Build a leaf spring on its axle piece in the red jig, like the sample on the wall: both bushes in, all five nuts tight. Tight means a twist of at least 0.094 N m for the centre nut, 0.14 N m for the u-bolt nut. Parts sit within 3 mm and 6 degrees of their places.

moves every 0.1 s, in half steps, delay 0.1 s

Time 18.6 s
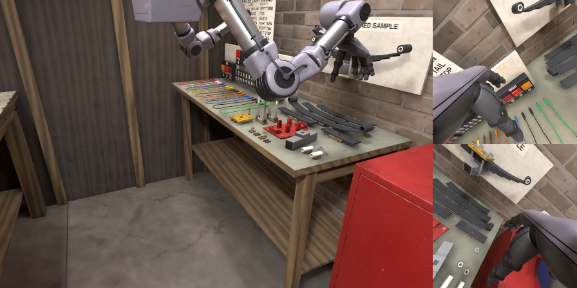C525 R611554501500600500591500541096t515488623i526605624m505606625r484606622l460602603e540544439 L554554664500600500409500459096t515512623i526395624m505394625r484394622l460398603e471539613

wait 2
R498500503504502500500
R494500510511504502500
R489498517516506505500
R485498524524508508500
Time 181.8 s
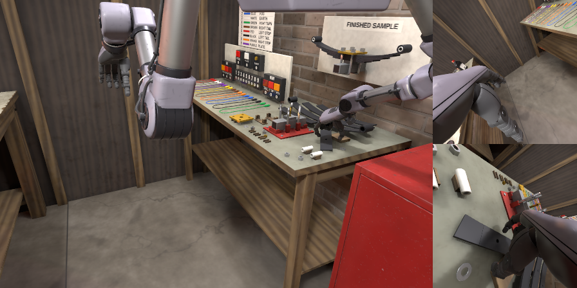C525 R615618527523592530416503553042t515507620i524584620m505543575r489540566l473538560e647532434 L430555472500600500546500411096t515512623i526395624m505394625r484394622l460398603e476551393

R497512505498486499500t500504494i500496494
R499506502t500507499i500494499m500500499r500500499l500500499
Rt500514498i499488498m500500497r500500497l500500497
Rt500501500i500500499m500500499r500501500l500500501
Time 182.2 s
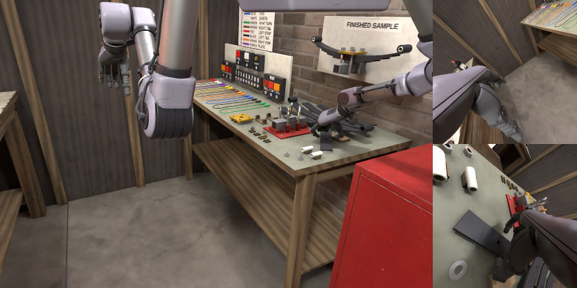C525 R615620528521593531411505546032t515514615i524578615m505543574r489540566l473538559e646533436 L430555472500600500546500411096t515512623i526395624m505394625r484394622l460398603e476551393

Rt500503499i500498498m500500499r500500499l500500499
Rt501505498i500496498m500500497r500501498l500501498
Rt500496498i500504500m500500501r500500501l500500501
Rm500500502
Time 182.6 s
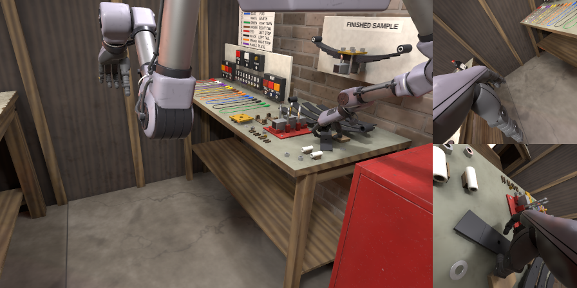C525 R615620528521593531411505546025t516519614i523574613m505543572r489540564l473538558e646533436 L430555472500600500546500411096t515512623i526395624m505394625r484394622l460398603e476551393

hold
hold
R497510501501500498500
R496520500502500497500
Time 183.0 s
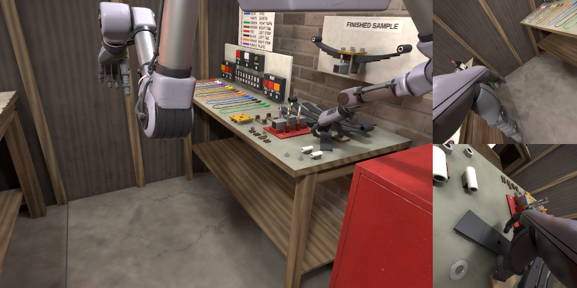C525 R615620528521593531411505546033t515513612i524580613m505543574r489540566l473538560e646533436 L430555472500600500546500411096t515512623i526395624m505394625r484394622l460398603e476551393

R496522500t500500499i500500499
R500518500t500501498i500499498
R502512501t500503497i500498498
R500510500t500506499i499494499m500500499r500500499l500500499
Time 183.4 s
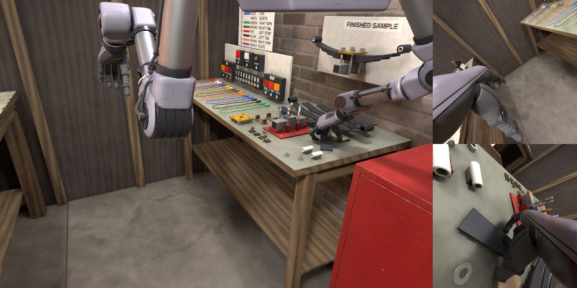C525 R614624528522592532411505546033t515514611i524579611m505543574r489540566l473538560e643536436 L430555472500600500546500411096t515512623i526395624m505394625r484394622l460398603e476551393

Rt501514497i499487496m500500497r500500497l500500497
R504506498t502520495i499481493
Rt501515496i499487495m500500497r500500497
Rt501502499i500497500m500500502r500500502l500500502
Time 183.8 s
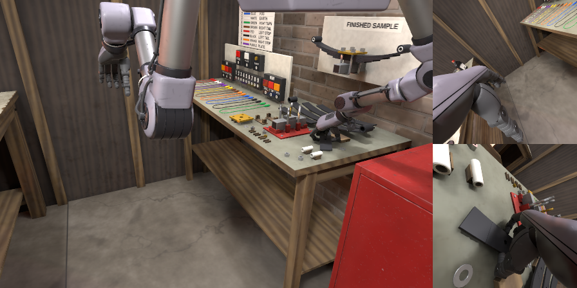C525 R614625528522592532411505546024t515520609i523573609m505543571r489540563l473538557e642536437 L430555472500600500546500411096t515512623i526395624m505394625r484394622l460398603e476551393

Rt501510497i499489497m500500501r500500501l500500501
Rt503518494i499482493m500500498r500501498l500501498
Rt503522493i499480491r500500497l500500497
Ri498479491m500500497r500500497
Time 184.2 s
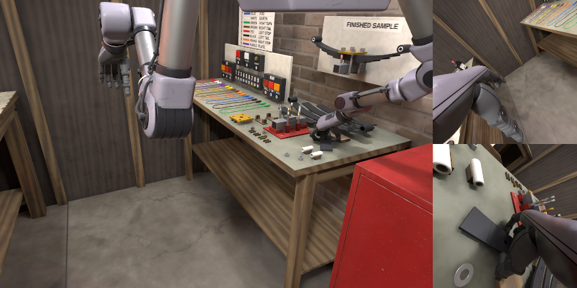C525 R614625528522592532411505546023t514520608i523573609m505544570r489541562l473538556e642536436 L430555472500600500546500411096t515512623i526395624m505394625r484394622l460398603e476551393

Rm500500497r500500497l500500498
Rm500500497l500500498
Rm500500497r500501497
Rm500500497r500501497l500501498
R501500498
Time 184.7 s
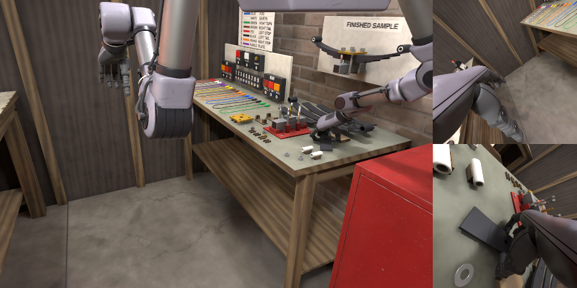C525 R614625528522592532411505546023t514520608i523573609m505544566r488541558l473538554e642536436 L430555472500600500546500411096t515512623i526395624m505394625r484394622l460398603e476551393

R501496498
R499490497m500501498r500501499l500501498
R498486499
R499484502
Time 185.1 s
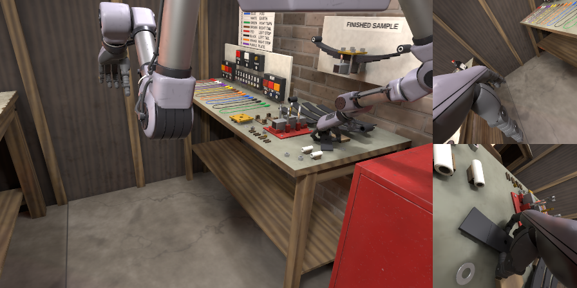C525 R614625527522592532412505546023t514520608i523573609m505544564r488542556l473539552e643536436 L430555472500600500546500411096t515512623i526395624m505394625r484394622l460398603e476551393

R501488503
R501490503
R499494502
hold
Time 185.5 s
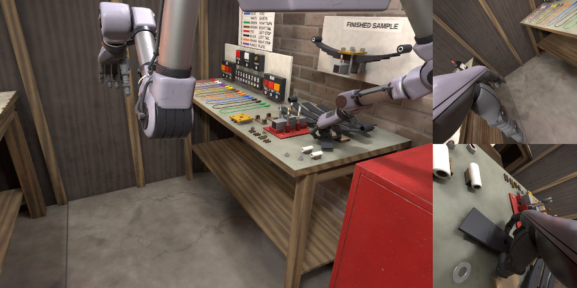C525 R614622528522592532411505546024t514520608i523573609m505545563r488543556l472540551e644534436 L430555472500600500546500411096t515512623i526395624m505394625r484394622l460398603e476551393

hold
R499498502
hold
hold
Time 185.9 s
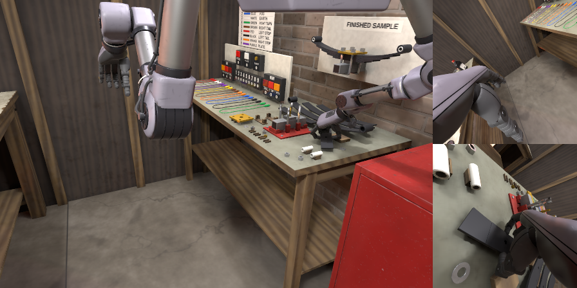C525 R614622528522592532411505546024t514520608i523573609m505545563r488543556l472540551e644535436 L430555472500600500546500411096t515512623i526395624m505394625r484394622l460398603e476551393

hold
R500484500
R499470502
R499454502
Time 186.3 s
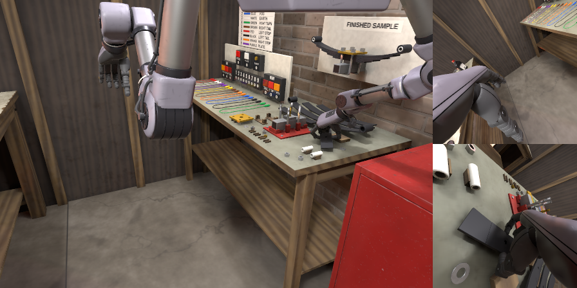C525 R614621528522592532411505546024t514520608i523573609m505545563r488543556l472540551e646533436 L430555472500600500546500411096t515512623i526395624m505394625r484394622l460398603e476551393

R499444502
R499434502
R501428503
R501420503
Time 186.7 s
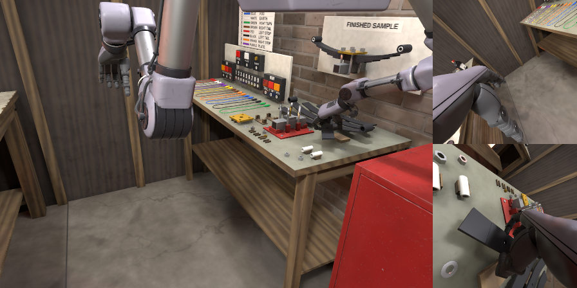C525 R614611528523592532411506546024t514520608i523573609m505545563r488543556l472540551e652528436 L430555472500600500546500411096t515512623i526395624m505394625r484394622l460398603e476551393

R501418503500504500500
R493422507502516501500t505521494l500501500
R485432512503530502500
R478450517505542503500
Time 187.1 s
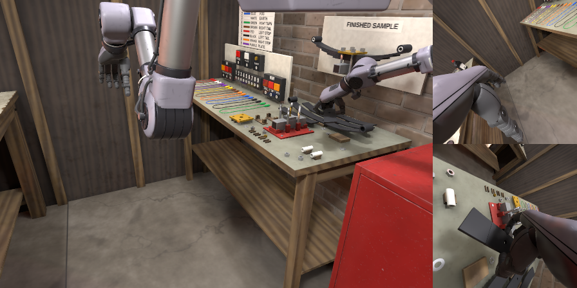C525 R613593529525592531415505552024t514520609i523573609m505545563r488543556l472540551e663514441 L430555472500600500546500411096t515512623i526395624m505394625r484394622l460398603e476551393

R476468520505552503500
R473484523505556503500
R471494527505556503500
R473498528505556503500
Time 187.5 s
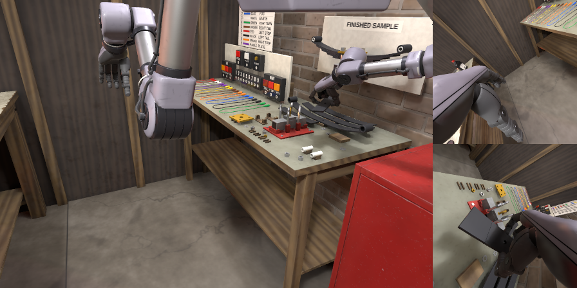C525 R609587533532592524439501579024t515520609i523573609m505545563r488543556l472540551e648531435 L430555472500600500546500411096t515512623i526395624m505394625r484394622l460398603e476551393

R471498527505558503500
R471498527505558503500
R470500526503556502500
R471500527503556502500
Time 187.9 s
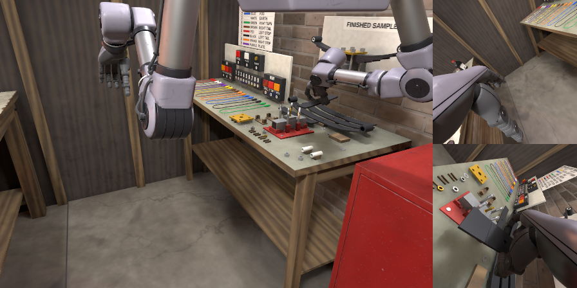C525 R604587538537592513476496597024t515520609i523573609m505545563r488543556l472540551e623546436 L430555472500600500546500411096t515512623i526395624m505394625r484394622l460398603e476551393

R472500525505556503500
R472498525505556503500
R473498523503554502500
R472496525503556502500
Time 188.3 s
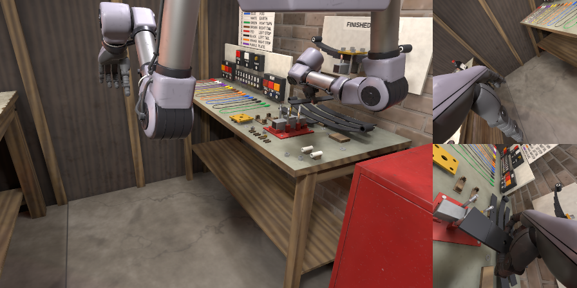C525 R598587543537593500516493598024t515520609i523573609m505545563r488543556l472540551e603552444 L430555472500600500546500411096t515512623i526395624m505394625r484394622l460398603e476551393

R474498526503556502500
R473498528505556503500
R476500527505556503500
R476498527505556503500
